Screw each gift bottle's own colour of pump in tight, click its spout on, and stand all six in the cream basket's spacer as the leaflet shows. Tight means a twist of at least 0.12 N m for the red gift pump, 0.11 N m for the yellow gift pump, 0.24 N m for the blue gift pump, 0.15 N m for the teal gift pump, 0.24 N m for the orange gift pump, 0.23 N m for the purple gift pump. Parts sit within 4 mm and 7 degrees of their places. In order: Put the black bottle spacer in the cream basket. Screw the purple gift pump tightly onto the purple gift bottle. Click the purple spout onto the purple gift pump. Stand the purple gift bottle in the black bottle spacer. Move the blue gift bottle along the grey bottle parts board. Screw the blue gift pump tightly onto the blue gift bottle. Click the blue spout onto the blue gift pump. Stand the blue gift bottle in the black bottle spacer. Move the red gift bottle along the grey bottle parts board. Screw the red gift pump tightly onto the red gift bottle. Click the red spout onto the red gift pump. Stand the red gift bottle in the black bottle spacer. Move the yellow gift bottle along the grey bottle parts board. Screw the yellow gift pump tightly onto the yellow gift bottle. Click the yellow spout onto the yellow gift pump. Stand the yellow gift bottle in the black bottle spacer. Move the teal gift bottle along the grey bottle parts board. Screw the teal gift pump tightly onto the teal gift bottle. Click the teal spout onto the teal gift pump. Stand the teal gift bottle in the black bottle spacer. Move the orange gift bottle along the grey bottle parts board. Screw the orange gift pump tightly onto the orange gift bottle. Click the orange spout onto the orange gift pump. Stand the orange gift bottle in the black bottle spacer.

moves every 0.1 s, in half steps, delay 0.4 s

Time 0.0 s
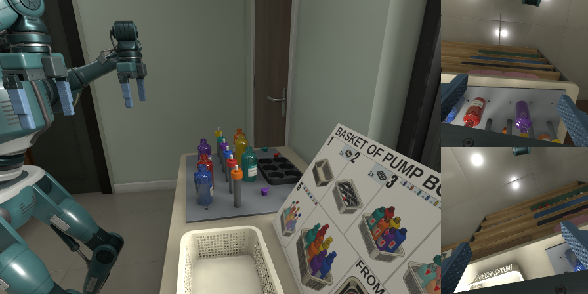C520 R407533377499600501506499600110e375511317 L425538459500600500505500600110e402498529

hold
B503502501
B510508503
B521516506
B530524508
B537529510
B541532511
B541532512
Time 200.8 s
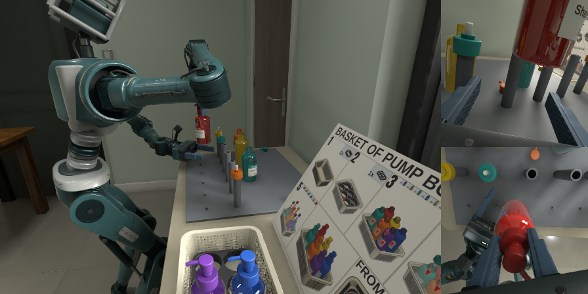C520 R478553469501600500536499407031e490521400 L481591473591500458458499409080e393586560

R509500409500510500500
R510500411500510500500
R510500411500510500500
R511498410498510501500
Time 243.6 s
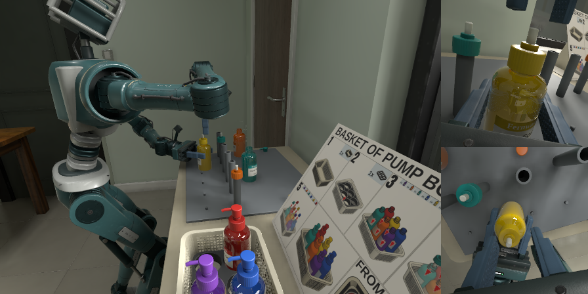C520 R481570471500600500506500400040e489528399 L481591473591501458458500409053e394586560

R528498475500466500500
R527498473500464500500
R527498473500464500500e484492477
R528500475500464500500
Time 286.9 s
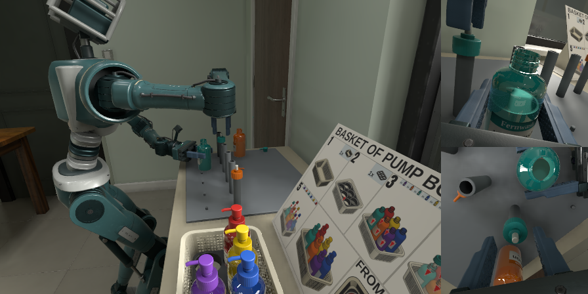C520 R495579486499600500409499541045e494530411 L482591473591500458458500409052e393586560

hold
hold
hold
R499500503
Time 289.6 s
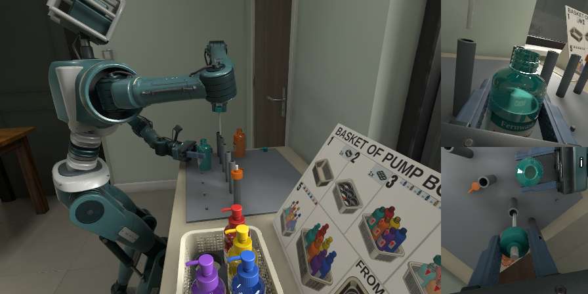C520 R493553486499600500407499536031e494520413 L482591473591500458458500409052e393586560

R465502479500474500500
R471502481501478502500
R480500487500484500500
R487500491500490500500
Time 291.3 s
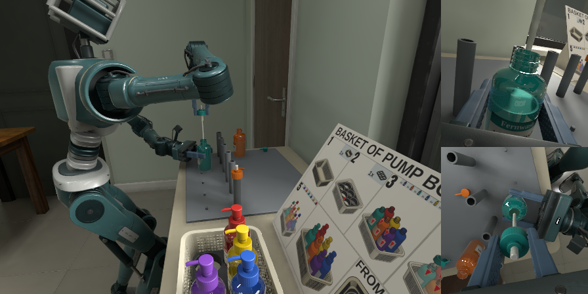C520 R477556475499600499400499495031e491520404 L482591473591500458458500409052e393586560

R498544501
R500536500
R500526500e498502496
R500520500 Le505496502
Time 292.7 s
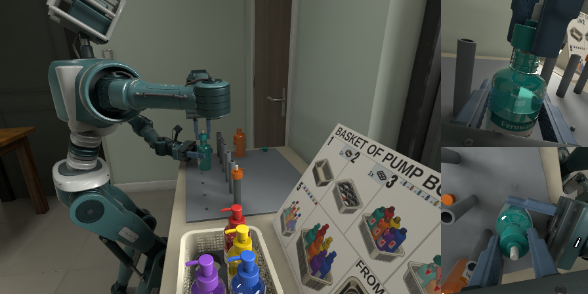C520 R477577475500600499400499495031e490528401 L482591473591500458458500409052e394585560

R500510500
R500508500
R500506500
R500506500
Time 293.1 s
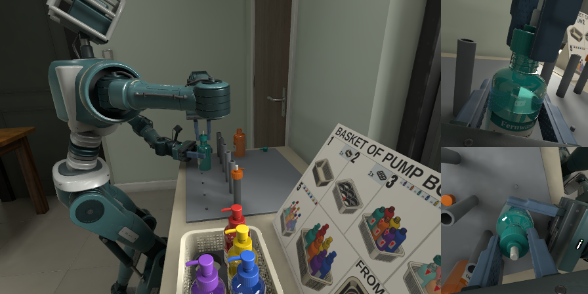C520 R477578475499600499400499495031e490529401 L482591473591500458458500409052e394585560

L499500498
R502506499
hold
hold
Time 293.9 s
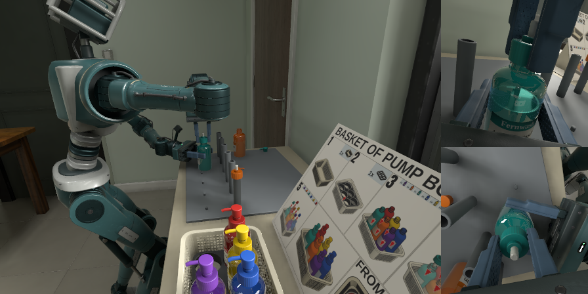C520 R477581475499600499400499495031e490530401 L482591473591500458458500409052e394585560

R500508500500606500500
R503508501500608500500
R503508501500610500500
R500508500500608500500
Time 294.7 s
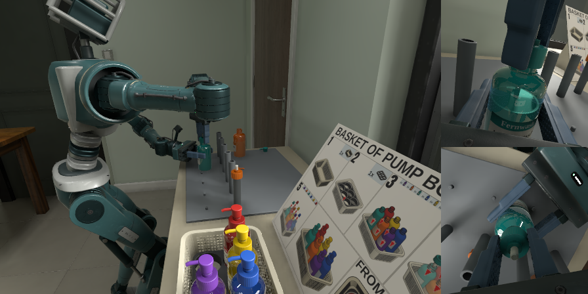C520 R478581475499600500442499582031e490530401 L482591473591500458458500409052e394586560

R500508500500606500500
R500508500500608500500
R500506500500608500500
R500506500500606500500e500498500
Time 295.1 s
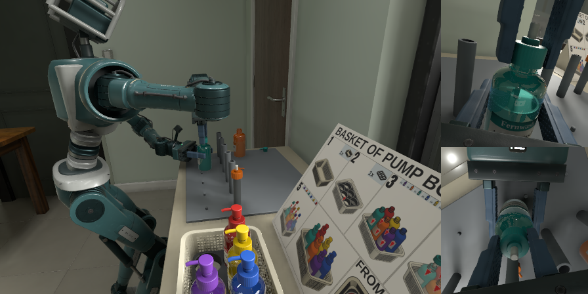C520 R478581475499600501517500599031e490530401 L482591473591500458458500409052e393585560

R500506500500608500500
R502506499500608500500
R502506499500608500500
R501506502500608500500
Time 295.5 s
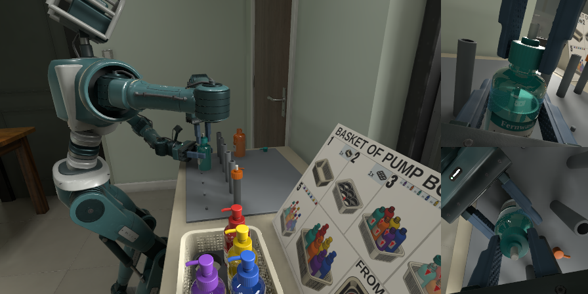C520 R478581475500600501586499551031e490531401 L482591473591500458458500409052e393585560

R501506502500608500500e501498502
R503506501500608500500
R503506501500606500500
R502506499500606500500
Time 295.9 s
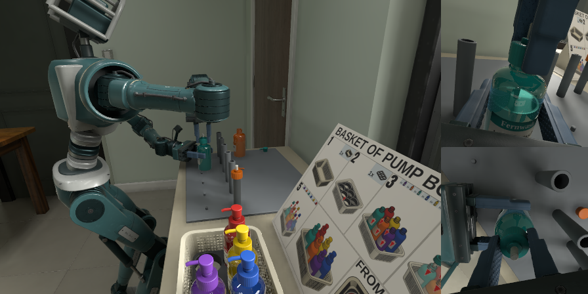C520 R478581475501600501597500475031e490531401 L482591473591500458458500409052e394585560

R502506499500608500500
R502506499500608500500e500496500
R501506502500608500500
R501506502500608500500
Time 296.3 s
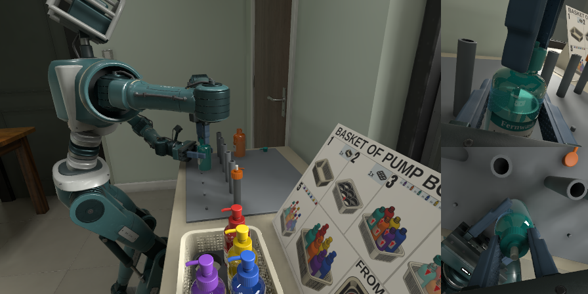C520 R477581475501600500551500414031e490531401 L482591473591500458458500409052e394585560

R501506502500608500500
R503506501500604500500
R500506500500588500500
R500506500500566500500
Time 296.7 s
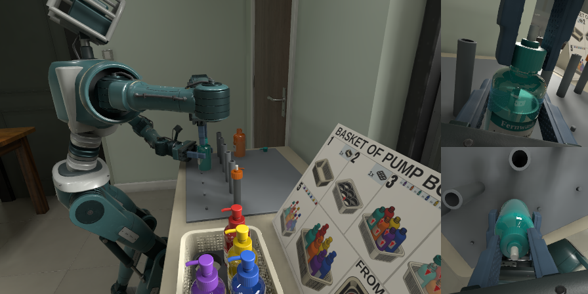C520 R477581475500600499476499403031e490530401 L482591473591500458458500409052e394586560

R500506500500538500500
R500506500500514500500
hold
hold
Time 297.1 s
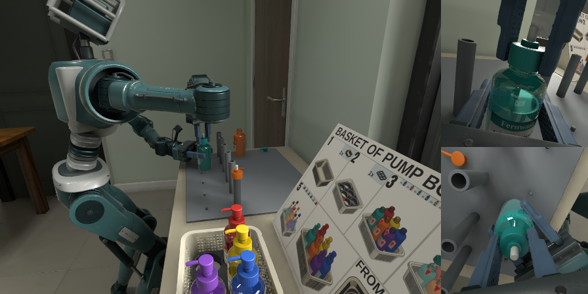C520 R477581475500600499422499438031e490531401 L482591473591500458458500409052e394586560

R500504500500500500515
R500504500500500500509
hold
R500500500500496500500
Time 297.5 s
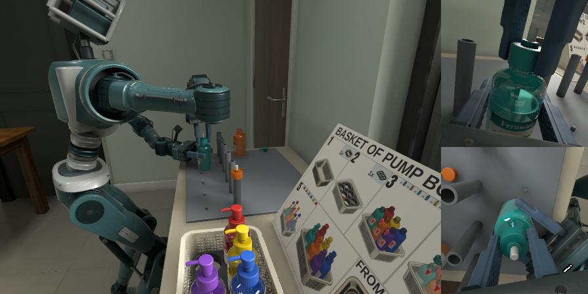C520 R477582475500600499409499458031e490531401 L482591473591500458458500409052e394586560

R501500502500478500500
R501500502500452500500
R500498500500424500500e500492500
R500498500500406500500
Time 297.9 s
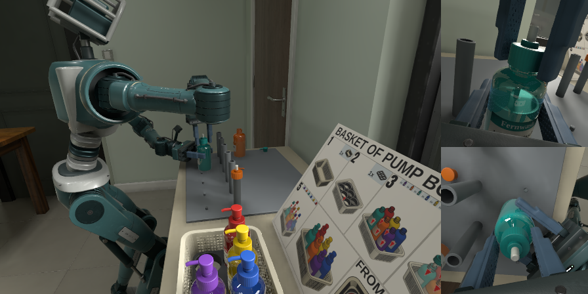C520 R477582475500600499409499458040e490531401 L481591473591500458458500409052e394586560

R500500500500396500500
R500500500500394500500
R500500500500394500500
R499500498500396500500
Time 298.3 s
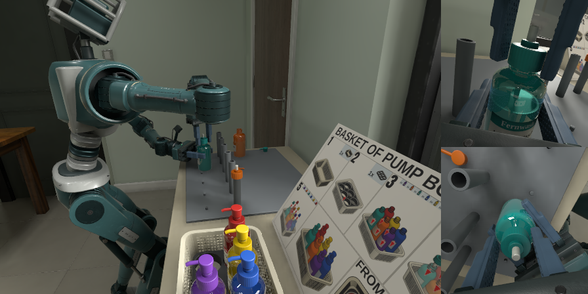C520 R477582475500600499428499431040e490531401 L481591473591500458458500409052e394586560

R500500500500394500500e500494500
R502500499500394500500
R500500500500394500500
R500500500500396500500
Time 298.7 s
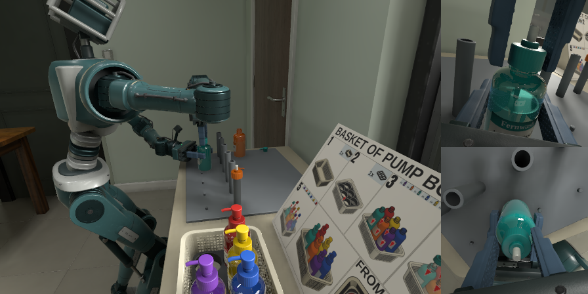C520 R477582475501600499496499400040e490531401 L481591473591500458458500409052e394585560

R500500500500394500500
R500500500500396500500
R500500500500394500500e501494497
R500502500500396500500
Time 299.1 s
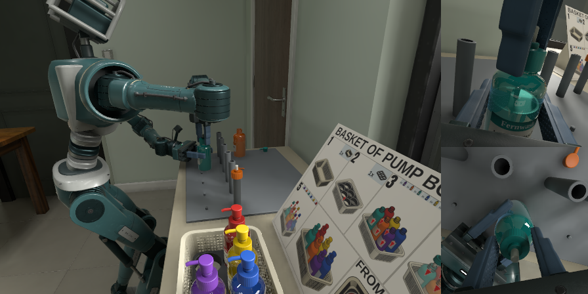C520 R477582475501600500568499426040e490531401 L482591473591500458458500409052e394585560

R500500500500394500500
R500500500500394500500
R500500500500394500500
R500500500500394500500
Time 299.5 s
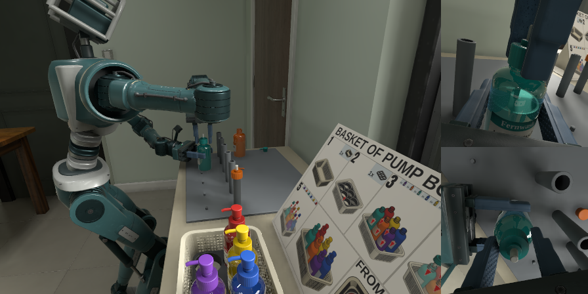C520 R478582475501600500600499495040e490530401 L481591473591500458458500409052e394586560

R500500500500394500500e499494498
R500500500500394500500
R500502500500396500500
R500502500498394501500
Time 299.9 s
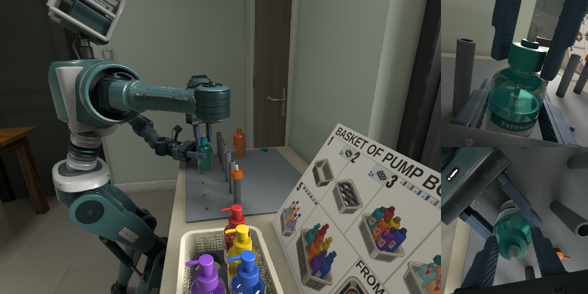C520 R478582475500600501575499567040e490531401 L481591473591500458458500409052e394586560

R500498500500394500500
R500498500500398500500
R500500500500414500500
R500500500500436500500e501494502
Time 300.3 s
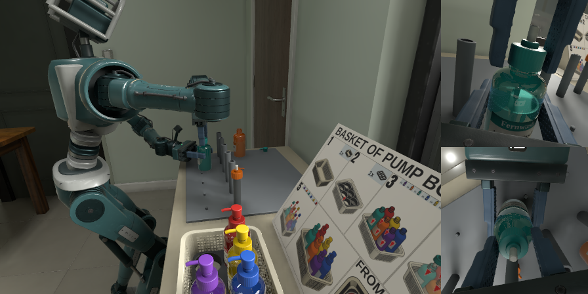C520 R478582475500600501516499599040e490530401 L481591473591500458458500409052e394585560

R500500500500464500500
hold
hold
R500502500500502500494
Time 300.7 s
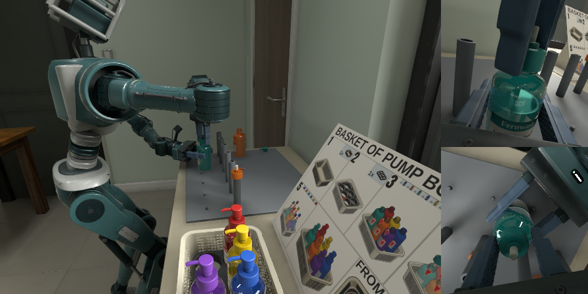C520 R478582475499600500439499579040e490531401 L481591473591500458458500409052e394585560

hold
R500500500500500500494
hold
R500500500500500500494
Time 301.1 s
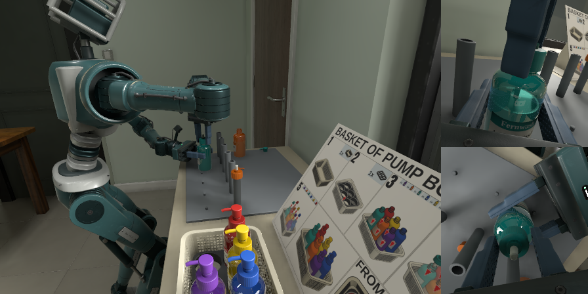C520 R478582475499600500427499568040e490530401 L481591473591500458458500409052e394586560

hold
hold
hold
R500500500500522500500
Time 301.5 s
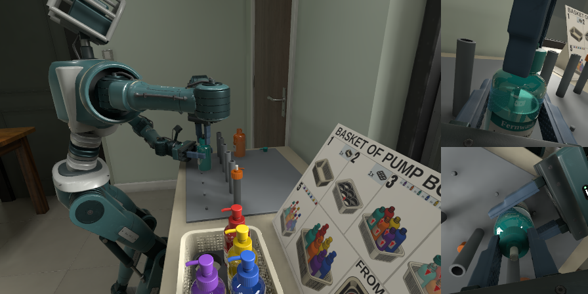C520 R478582475499600500427499568031e490530401 L481591473591500458458500409052e394586560

R500500500500548500500
R500500500500574500500
R498500501500592500500
R498500501500598500500
R498500501500600500500e501496502
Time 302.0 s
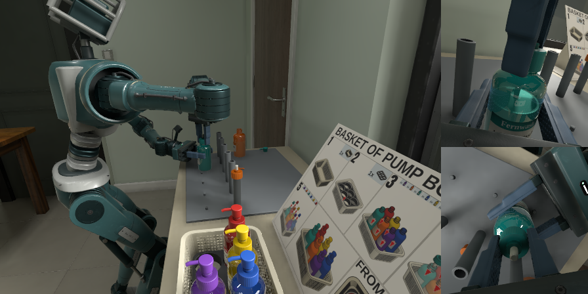C520 R478582475499600500435499576031e490530401 L481591473591500458458500409052e394586560

R498500501500600500500
R498500501500602500500
R499500503503602501500
R499500503503602501500
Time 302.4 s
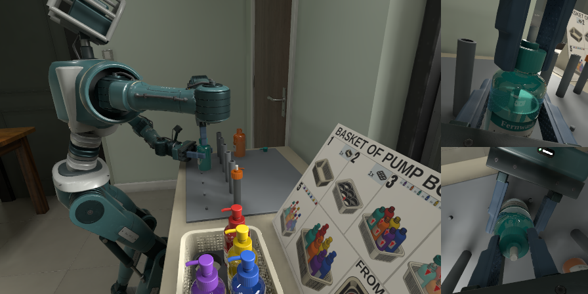C520 R478582475500600500496500600031e490531401 L481591473591500458458500409052e394586560

R499500503500602500500
R499500503500600500500e501496502
R501500502502602499500
R500502500502600499500
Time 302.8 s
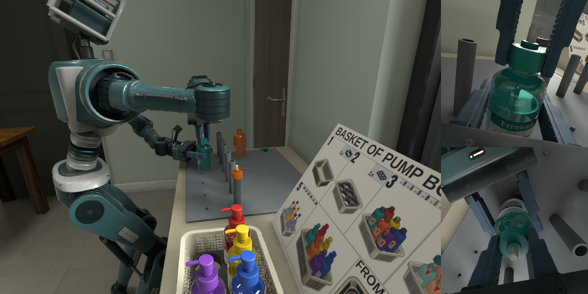C520 R478582475500600501565500576031e490531401 L481591473591500458458500409052e394586561

R500502500502602499500
R501500502500602500500
R501500502500602500500e501496502
R501500502502596499500
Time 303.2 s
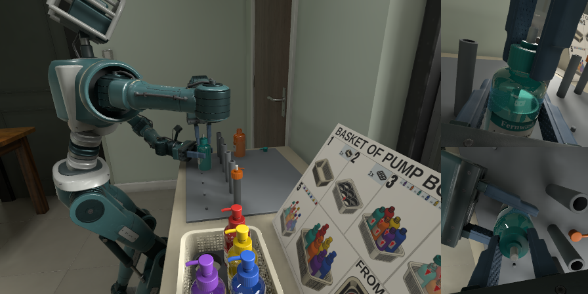C520 R478582475500600500599500512031e490530401 L482591473591500458458499409052e393585560

R501500502502582499500
R501500502500566500500
R503500501500564500500
R503500501499570498500
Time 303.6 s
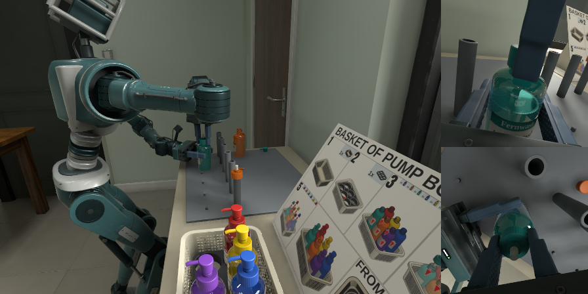C520 R477582474500600500581500442031e490531401 L482591473591500458458499409052e394585560

R503500501499570498500
R503500501502564499500
R501500502502560499500
R500500500500558500500e501494497
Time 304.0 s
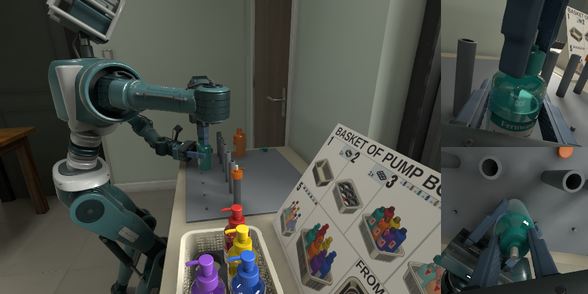C520 R477583475500600500543499410031e490531401 L482591473591501458458499409052e394585560

R500500500500552500500
R500500500500548500500
R498500501501544502500
R498500501501538502500
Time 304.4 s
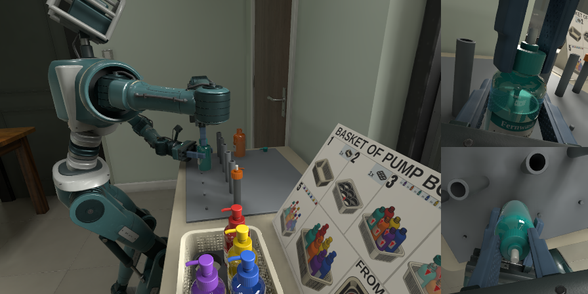C520 R477583475501600499499499400032e490532401 L481591473590500457457500410052e394585561

R500500500500524500500
hold
hold
R501500502500502500515
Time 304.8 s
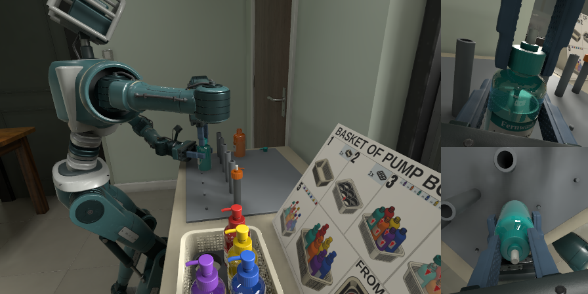C520 R477583475500600499467499406032e490531401 L481591473590500457457499410052e394585561

R501500502500502500509
hold
hold
hold
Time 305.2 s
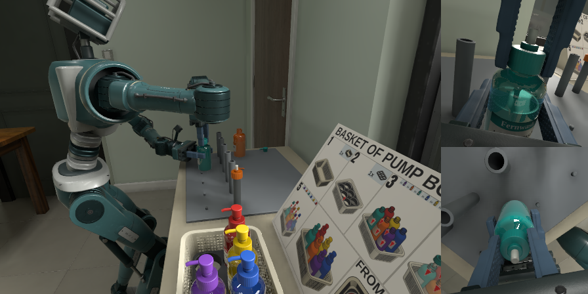C520 R477583475500600499462499408032e490531401 L481591473590500457457499410052e394585561

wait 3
R500488500
R498474501500498500500
R501460502500494500500
R507450505500490500500
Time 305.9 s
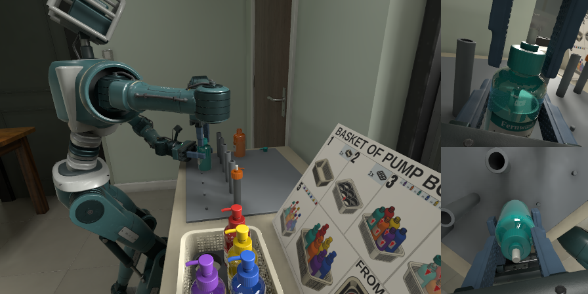C520 R477583475500600499461499408040e490531401 L481591473591501458458500409052e394586560

R533454517500488500500
R557466530500484500500
R572480538500482500500
R578488540500482500500
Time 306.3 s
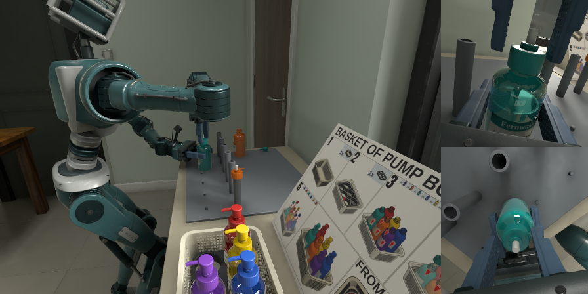C520 R477578475500600499463499407040e490530402 L481591473591500458458500409052e394586560

R578492542500484500500e512492539
R579492543502484499500
R579492543502482499500
R581496543499482498500
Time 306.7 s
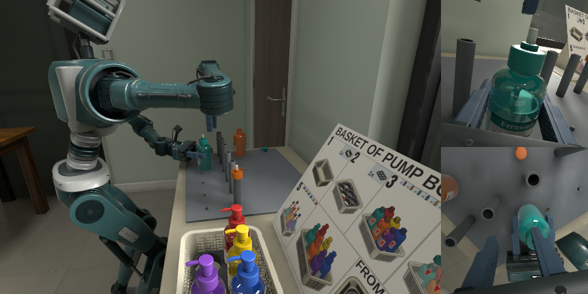C520 R488570480500600499473499404040e493527407 L481591473591501458458500409052e394586560

R580502545499482498500
R578510546501482497500
R574522546502480499500
R569534546501480497500
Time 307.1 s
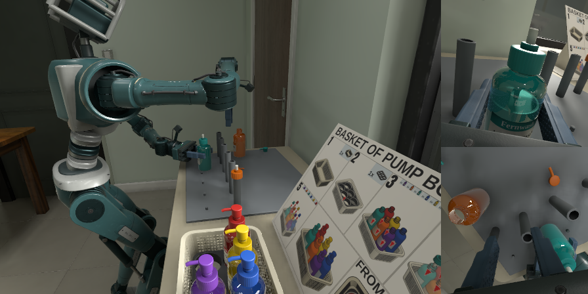C520 R505568489500600499486499401040e495526416 L481591473591500458458500409052e394585560

R568542547501480497500
R569542549499478498500
R567540550501478497500
R563544547501480497500
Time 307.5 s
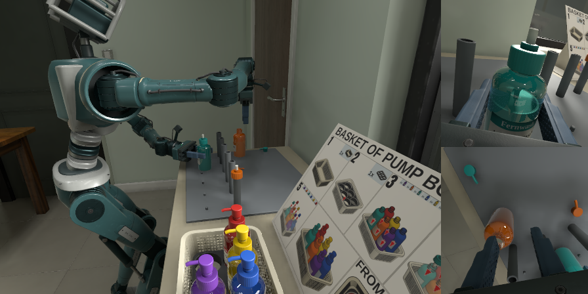C520 R521570498500600499500499400040e497526429 L481591473591500458458500409052e394585560

R553556534501484497500
R536566523501488497500
R520568513
R507562505499496498500
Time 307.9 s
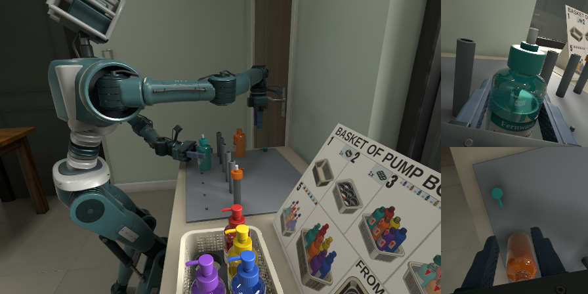C520 R534577507500600499513499401040e496528446 L482591473591501458458500409052e394585560

R501552502
R500542500
R500532500502500499500
R500522500
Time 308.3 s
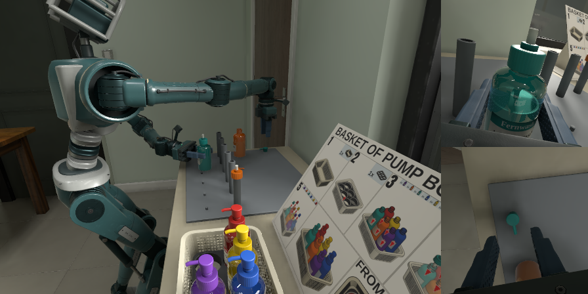C520 R544591514500600500524500403040e492533460 L481591473591501458458500409052e394585560

R500512500
hold
hold
hold
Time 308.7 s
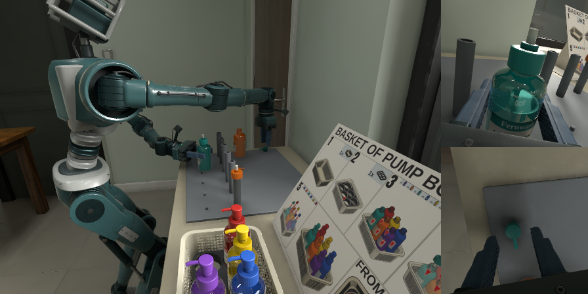C520 R544600514501600499525499403040e491537462 L481591473591501458458500409052e394585560

R501504502500502500500
R501508502500504500500
R501514502500506500500
R501516502500508500500
R499520503500508500500
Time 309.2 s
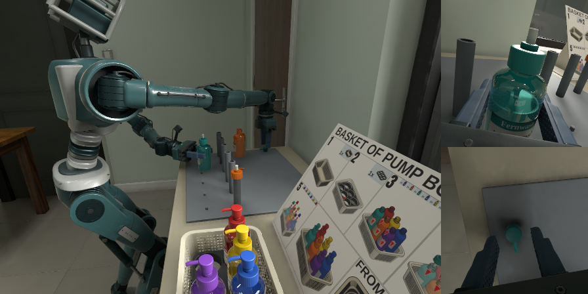C520 R544602514501600500525500403040e491538461 L481591473591501458458500409052e394585560

R499520503
R500518500500502500500
R502512499
R500508500
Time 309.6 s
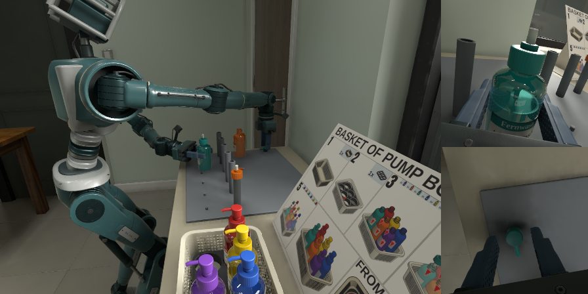C520 R544604514501600500522500402040e490539463 L481591473591501458458500409052e394585560

R500506500
hold
R500502500
hold
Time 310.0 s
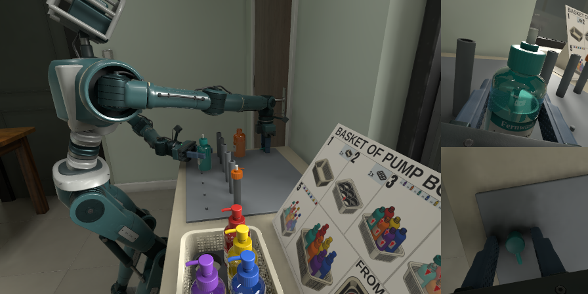C520 R544608514501600500519500402040e489540465 L481591473591501458458500409052e394585560

hold
hold
R501502497500500500460
hold
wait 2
